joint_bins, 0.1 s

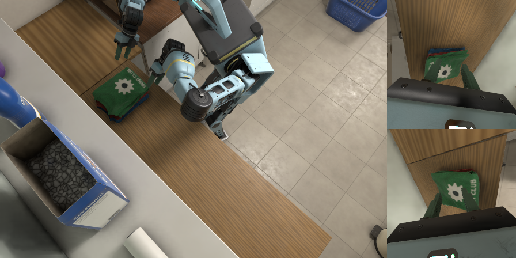R joints 125 46 -86 122 74 -76 -35, 515 -136 1082, 53 21 -82, -75 -34 -57, 48. L joints 140 23 -96 129 77 -92 36, 429 67 1081, 59 6 -81, 75 34 57, 48. Torso joints 430. Base. Camera 550 755 2134, -17 -35 -92, -91 41 2

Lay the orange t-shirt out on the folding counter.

128 128 128 128 128 128 128 122 128 128 128 128 128 128 128 124 128 128 128 128
